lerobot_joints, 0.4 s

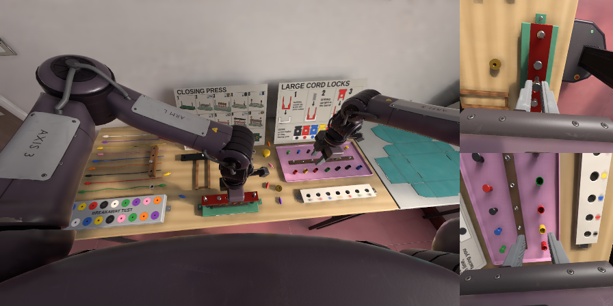R joints 100 62 -123 91 -66 4 26, 475 -385 109, 0 0 -100, -100 -5 0, 37. L joints 97 6 -111 113 -69 -2 108, 321 -23 131, 0 0 -100, -100 -6 0, 13. Torso joints 792. Base. Head -2 56. Camera 127 -5 690, 55 -1 -83, -3 -100 0
{"right_j1.pos": 100.1, "right_j2.pos": 61.7, "right_j3.pos": -122.8, "right_j4.pos": 91.3, "right_j5.pos": -65.8, "right_j6.pos": 4.3, "right_j7.pos": 26.2, "right_grip.pos": 33, "left_j1.pos": 96.8, "left_j2.pos": 6.4, "left_j3.pos": -111.1, "left_j4.pos": 112.6, "left_j5.pos": -68.7, "left_j6.pos": -1.6, "left_j7.pos": 108.0, "left_grip.pos": 12, "t1.pos": 791.5, "forward.pos": 0.0, "left.pos": 0.0, "turn_left.pos": 0.0, "pan.pos": -1.6, "tilt.pos": 56.2}

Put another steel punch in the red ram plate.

{"right_j1.pos": 100.1, "right_j2.pos": 61.7, "right_j3.pos": -122.8, "right_j4.pos": 91.3, "right_j5.pos": -65.8, "right_j6.pos": 4.3, "right_j7.pos": 26.2, "right_grip.pos": 33, "left_j1.pos": 95.7, "left_j2.pos": 6.0, "left_j3.pos": -112.1, "left_j4.pos": 111.7, "left_j5.pos": -67.9, "left_j6.pos": -2.6, "left_j7.pos": 107.4, "left_grip.pos": 0, "t1.pos": 791.5, "forward.pos": 0.0, "left.pos": -0.1, "turn_left.pos": 0.0, "pan.pos": -1.7, "tilt.pos": 56.2}
